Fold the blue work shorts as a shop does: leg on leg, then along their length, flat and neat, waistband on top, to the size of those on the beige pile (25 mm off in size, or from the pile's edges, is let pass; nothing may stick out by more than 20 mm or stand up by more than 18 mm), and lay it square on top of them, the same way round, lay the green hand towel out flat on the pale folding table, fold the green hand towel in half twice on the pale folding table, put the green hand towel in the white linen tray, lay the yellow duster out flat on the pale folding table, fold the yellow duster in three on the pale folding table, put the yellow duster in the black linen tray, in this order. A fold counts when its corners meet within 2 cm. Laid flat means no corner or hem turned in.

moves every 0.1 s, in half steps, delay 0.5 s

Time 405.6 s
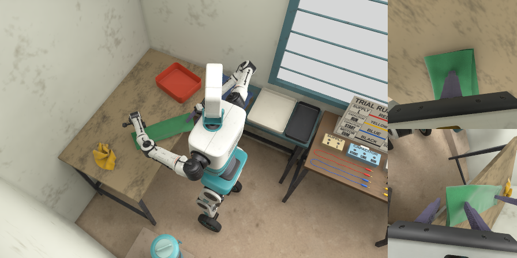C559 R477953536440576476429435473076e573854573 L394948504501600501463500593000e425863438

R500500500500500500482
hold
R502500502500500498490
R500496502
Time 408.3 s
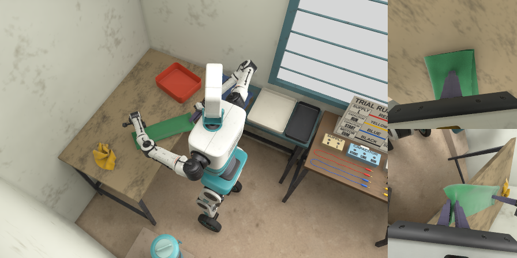C559 R477949536441577476428436472013e573852573 L394948504501600501464500593000e424862438

R455452482504500485500 L495458491502492500510
R457452482506500485500 L495458491506488499520
R457452482508500485500 L492456487508486499500
R455454482506500485500 L489456483508486499520e478474461
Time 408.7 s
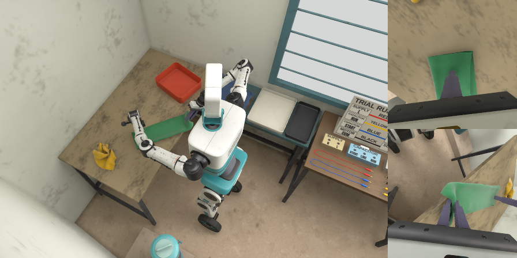C559 R469939533449584480422445469012e564851576 L393942503501600501461499592000e421859435

R453452481506500485500 L487456480508488497500
R453452481506500485500 L486454476508488497530
R453452481508500485500 L484452472508486499500
R451452481508500485500 L481448470508486499510
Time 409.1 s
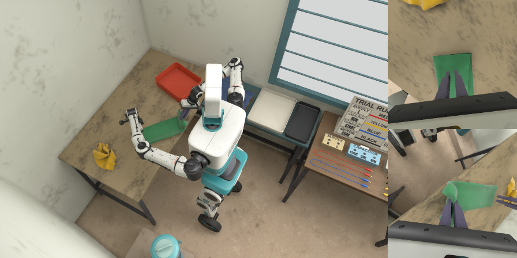C559 R459928529459590483416456467008e548849578 L392932501501600504455497589010e417855429

R451452481506500485500 L481448466506486499500
R449452481506500485500 L481448464506486497510
R449452481508500485500 L480446461508486497500
R453454481506498487500 L480448461508488499500e490476449
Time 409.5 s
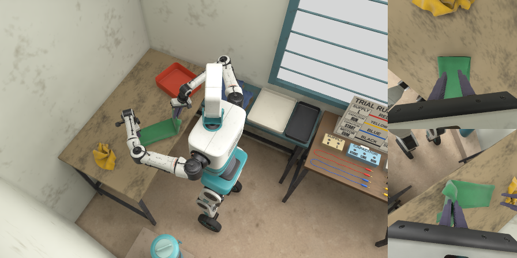C559 R449918525470595487412468465008e528843576 L389922497501599510446492584040e413849418

R470470486503500491500 L486468474504492499500
R489490496502500498500
hold
hold
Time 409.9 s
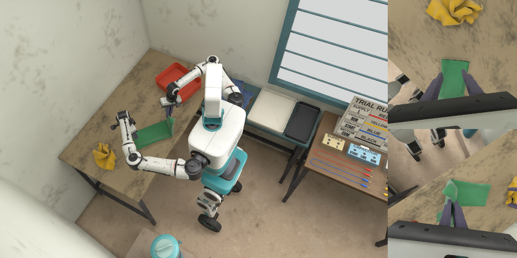C559 R438907521482598492409480464008e510837569 L384911489501599516437488577060e410845407

L500500498
hold
hold
R502502500
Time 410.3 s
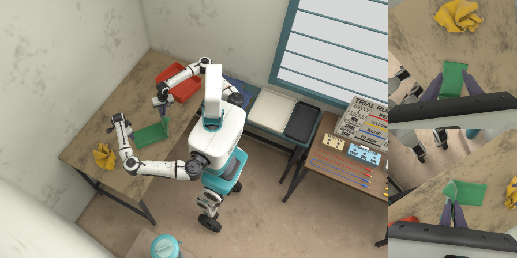C559 R433902519487599494408486463008e504835565 L382905485500598519434486574060e410843403

hold
R500500500
hold
hold
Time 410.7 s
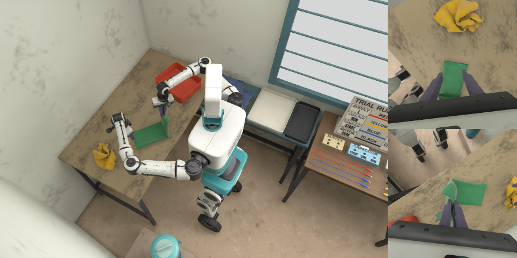C559 R433902519487599494408485463008e504835565 L382905485501598518434487574060e410843403

hold
R502500502
L500500498 B500500502
R502500502500502498500 L499500496 B500500505
R503500504 L497500490500498500500 B500500507
R505500505e507492503 L496500488 B500500509
R507500509500502500500 L497500490500498500500 B500500511
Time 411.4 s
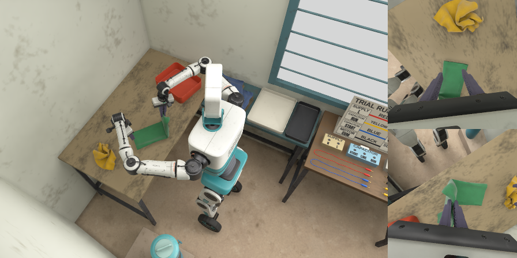C559 R433903519487599494408485463008e505835566 L382905485500598518434487574060e410843403

R508500511500504500500 L499500492 B500500512
R510500515500504500500 L499500492500498500500 B500500514
R513500516500504500500 L499500492 B500500516
R515500518500506500500 L499500490500498500500 B500500518
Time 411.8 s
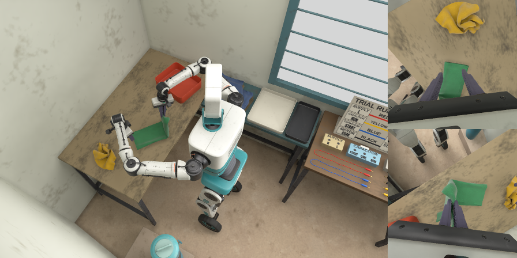C559 R433903518487599494408486463008e503835565 L381905481500598518432487572060e410843400

R517500520500508500500 L499500492 B500500519
R517500522502506500500 L497500492500498500500 B500500520
R518500526502506500500 L499500494 B500500521
R522500525500508498500 L499500494 B500500522
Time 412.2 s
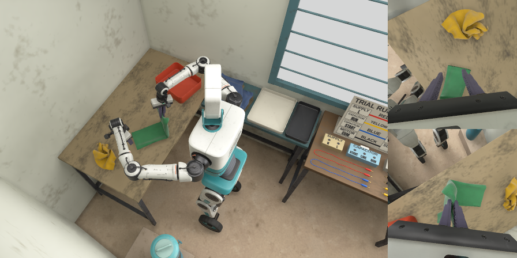C559 R432903517487599494409486461008e501834566 L380905475499598518429486569060e412843395

R522498527500508498500 L499500494 B500500523
R523500529500508500500 L499500496 B500500524
R523500529500510500500 L500500498 B500500524
R525500529500510498500 L500500498500498500500 B500500524
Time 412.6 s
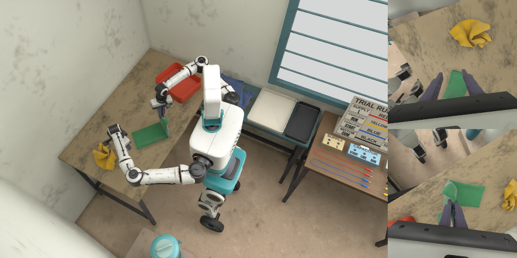C559 R431903516487599494410486460008e498835568 L377905463498598518424486563060e416843384

R525500531500508498500 B500500524
R525500533500508500500e535496519 B500500523
R525500533500510500500 L500500502 B500500523
R525500531500510500500 B500500522
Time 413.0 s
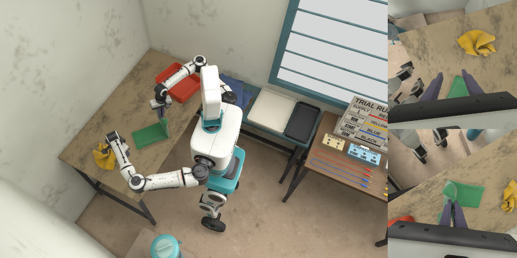C559 R430903515487599494410485460008e495835570 L376905451496598518419486557060e420843376

R523500529502508498500 L500500502 B500500522
R523500529502508498500 L500500502500502500500 B500500521
R523500529500508500500 L501500504 B500500520
R521500529500508500500 L501500506 B500500518
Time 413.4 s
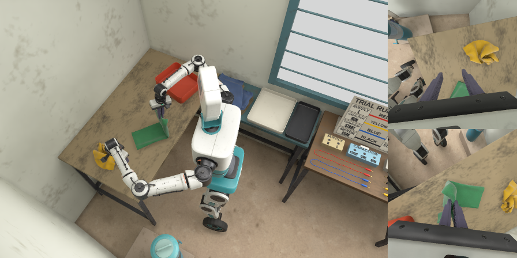C559 R430902515487599493410486459008e494835572 L376905440495598518415486551060e425844368

R520500525500508500500 L499500508 B500500517
R518500524500508500500 L499500506 B500500515
R517500522500506500500 L499500506500502500500 B500500513
R517500520500506498500 L499500508 B500500511
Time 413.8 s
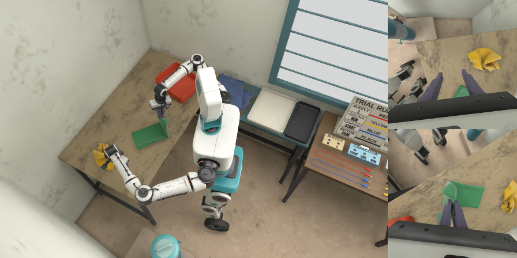C559 R431903515488599494410486460008e492836573 L376905431494598518412486546060e430844362

R515500518500506498500 L499500508500502500500 B500500510
R513500516500504500500 L499500508 B500500508
R510500513502504500500 L499500508500502500500 B500500506
R508500511 L498500510
